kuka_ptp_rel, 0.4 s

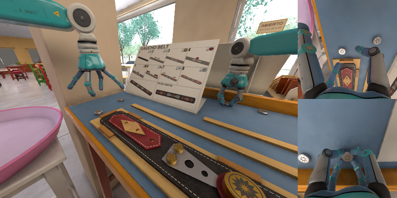R joints 77 29 -62 38 78 -87 7, 628 -243 876, 0 0 -100, 96 27 0, 26, tips 0 -19 123, 19 0 123, 0 21 123, -20 0 123. L joints 77 63 -71 98 -88 87 65, 485 282 945, 0 0 -100, 97 25 0, 54, tips 0 34 123, 97 0 108, 0 -34 123, -96 0 108. Torso joints 429. Base. Camera 168 18 1058, 91 18 -38, 19 -98 0

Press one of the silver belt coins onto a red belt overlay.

R: PTP_REL {A1 2.29, A2 4.81, A3 -1.30, A4 9.54, A5 3.35, A6 -3.63, A7 5.72}
R: GRIP(9.9)
R: SET_index({index_x -1.6, index_y 0.0, index_z -1.8})
L: GRIP(54.5)
